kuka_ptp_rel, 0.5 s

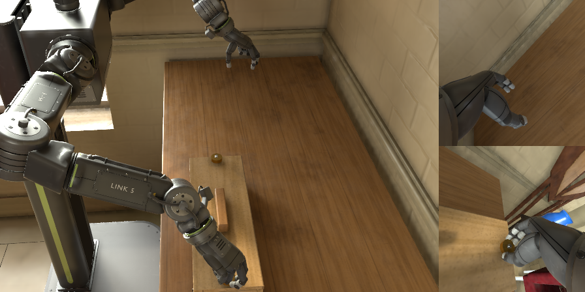R joints 45 103 -67 100 65 -40 53, 406 -601 111, -1 0 -100, 81 -58 -1, 21, tips 11 22 104, 21 56 105, 5 56 104, -9 36 47, -18 35 43. L joints 100 45 -100 120 59 -71 75, 510 112 193, 0 0 -100, -99 12 0, 60, tips 12 -3 104, 20 -75 106, 6 -76 105, -8 -34 55, -18 -33 50. Torso joints 742. Base. Camera 349 -1167 893, 6 78 -62, 100 -7 0

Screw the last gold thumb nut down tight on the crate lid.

R: PTP_REL {A1 0.19, A2 -0.51, A3 0.37, A4 0.65, A5 -2.49, A6 -2.45, A7 4.60}
R: GRIP(5.9)
R: SET_thumb({thumb_x 1.2, thumb_y 0.4, thumb_z -0.4})
L: PTP_REL {A1 -0.06, A2 0.09, A3 -0.02, A4 -0.13, A5 0.02, A6 0.16, A7 -0.16}
L: GRIP(59.9)
